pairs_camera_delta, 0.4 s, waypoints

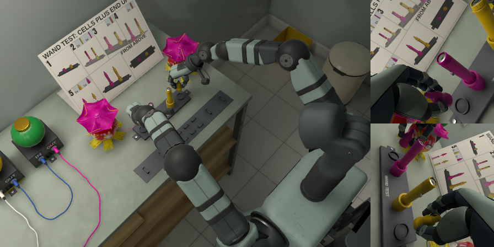R -25 -143 1350, -1 50 86, -100 -4 1, 15, tips 13 24 105, 20 52 105, 6 52 105, -8 35 48. L -159 -14 1283, 0 47 88, 57 73 -39, 14, tips 12 -25 105, 21 -51 106, 5 -51 106, -8 -35 48. Base. Camera 2010, -3 -49 -87

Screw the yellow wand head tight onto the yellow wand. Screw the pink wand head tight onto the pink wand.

R: position x=-8 y=-25 z=-63 rotation rx=-1.1 ry=-11.8 rz=-9.1 grip=-15 thumb thumb_x=+1 thumb_y=+9 thumb_z=-2 index index_x=-1 index_y=-4 index_z=-1 middle middle_x=+0 middle_y=-4 middle_z=-1 ring ring_x=+0 ring_y=+0 ring_z=+0 | L: position x=+11 y=-42 z=-56 rotation rx=+4.5 ry=-7.6 rz=-4.4 grip=-13 thumb thumb_x=+1 thumb_y=-10 thumb_z=-2 index index_x=-1 index_y=+6 index_z=-2 middle middle_x=+0 middle_y=+6 middle_z=-2 ring ring_x=+0 ring_y=-1 ring_z=+0 | base forward=+0 left=+0 turn_left=+0.0
